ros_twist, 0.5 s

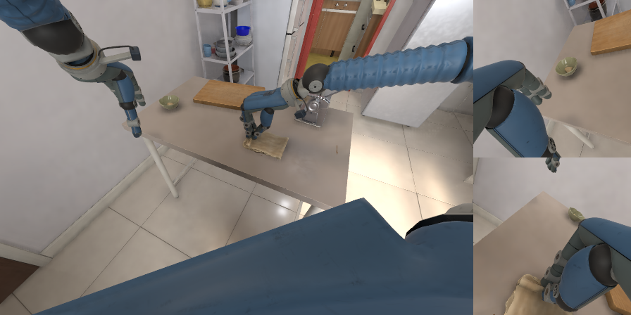R 618 -269 39, 11 10 -99, 70 70 15, 0, tips 27 58 199, 38 79 199, 7 79 199, -22 81 194. L 697 135 167, 0 0 -100, -100 0 0, 154, tips 26 17 196, 37 -167 198, 7 -168 200, -22 -169 194. Camera 93 -29 523, 63 -21 -75, -32 -95 0

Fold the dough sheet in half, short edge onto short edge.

right_twist: {linear: {x: 0.005, y: 0.006, z: 0.005}, angular: {x: -0.01, y: 0.01, z: 0.00}}
right_gripper: {position: 0.000}
right_thumb: {thumb_x: -0.005, thumb_y: -0.045, thumb_z: 0.016}
right_index: {index_x: 0.002, index_y: 0.043, index_z: 0.012}
right_middle: {middle_x: -0.002, middle_y: 0.032, middle_z: 0.006}
right_ring: {ring_x: 0.000, ring_y: 0.021, ring_z: 0.000}
left_twist: {linear: {x: 0.000, y: 0.000, z: 0.000}, angular: {x: 0.00, y: 0.00, z: 0.00}}
left_gripper: {position: 0.154}
left_thumb: {thumb_x: 0.000, thumb_y: 0.000, thumb_z: 0.000}
left_index: {index_x: 0.000, index_y: 0.000, index_z: 0.000}
left_middle: {middle_x: 0.000, middle_y: 0.000, middle_z: 0.000}
left_ring: {ring_x: 0.000, ring_y: 0.000, ring_z: 0.000}
